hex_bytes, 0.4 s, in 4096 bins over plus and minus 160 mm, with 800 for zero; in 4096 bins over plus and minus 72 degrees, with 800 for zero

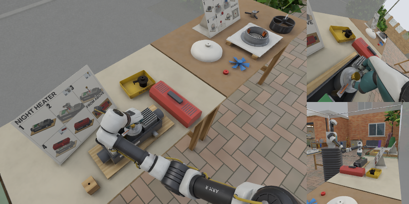R -112 794 460, 0 100 0, 51 0 86, 14, tips 17 27 124, 16 67 126, 6 45 63, -10 43 56, -22 41 51. Base. Camera 931, -1 80 60, 100 1 0

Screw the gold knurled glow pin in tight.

7F08067F68087FB347C3D7F77CF8017F183E7F98007FB85A8058008467FB7E6840800800800
